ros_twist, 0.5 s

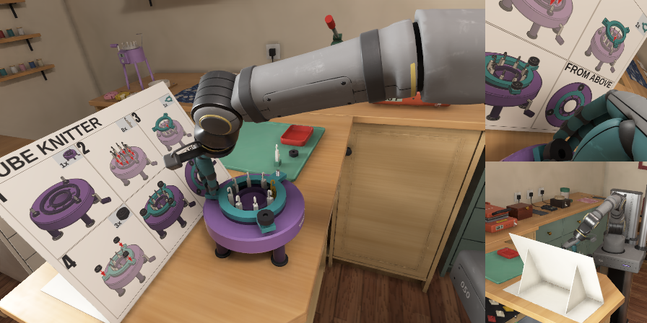R 619 -98 122, -1 0 -100, 59 -81 -1, 19, tips 15 22 104, 17 54 105, 3 54 104. Base. Camera 439 299 425, 23 -82 -52, -97 -20 -11

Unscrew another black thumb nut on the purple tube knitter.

twist: {linear: {x: -0.003, y: 0.000, z: 0.000}, angular: {x: 0.01, y: 0.00, z: 1.77}}
gripper: {position: 0.003}
thumb: {thumb_x: -0.001, thumb_y: 0.004, thumb_z: -0.004}
index: {index_x: 0.001, index_y: -0.007, index_z: -0.004}
middle: {middle_x: 0.001, middle_y: -0.003, middle_z: 0.000}
cmd_vel: {linear: {x: 0.000, y: 0.000}, angular: {z: 0.000}}
